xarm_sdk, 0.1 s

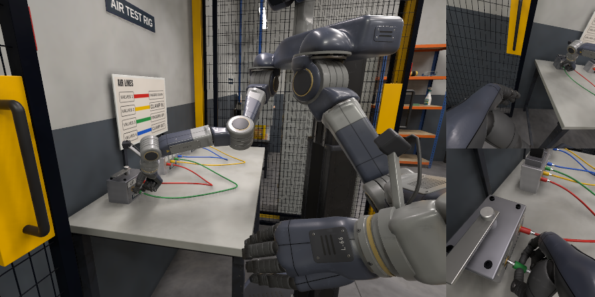R 597 -101 32, 48 5 -87, -35 -91 -24, 1, tips 19 35 106, 19 56 108, 7 45 63, -10 43 56, -22 42 51. L 257 471 191, -9 -71 -69, -99 13 0, 96, tips 15 12 123, 21 -106 124, 4 -106 125, -13 -107 122, -28 -104 102. Base. Camera 403 766 430, -15 -96 -26, -99 15 0
right.set_servo_cartesian([597.1, -101.4, 32.2, -164.4, -24.8, -27.6])
right.set_gripper_position(9)
right.move_thumb(18.9, 34.6, 105.9)
right.move_index(18.9, 56.3, 107.8)
right.move_middle(6.7, 44.9, 62.6)
right.move_ring(-10.0, 43.3, 55.7)
right.move_little(-22.0, 42.2, 50.5)
left.set_servo_cartesian([256.8, 471.2, 191.0, 179.9, -46.0, -97.4])
left.set_gripper_position(850)
left.move_thumb(15.0, 12.0, 123.1)
left.move_index(21.1, -105.7, 124.2)
left.move_middle(4.0, -106.2, 125.3)
left.move_ring(-12.5, -106.9, 121.5)
left.move_little(-28.1, -104.4, 102.2)
base.move(0.0, 0.0, 0.0)

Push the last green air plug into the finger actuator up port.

right.set_servo_cartesian([599.6, -102.5, 33.4, -164.3, -23.2, -27.6])
right.set_gripper_position(0)
right.move_thumb(20.9, 45.6, 99.9)
right.move_index(20.9, 45.3, 100.8)
right.move_middle(6.7, 44.9, 62.5)
right.move_ring(-10.2, 43.6, 55.5)
right.move_little(-21.6, 42.2, 50.4)
left.set_servo_cartesian([256.7, 471.1, 191.1, 179.9, -45.9, -97.4])
base.move(-0.1, 0.1, 0.0)
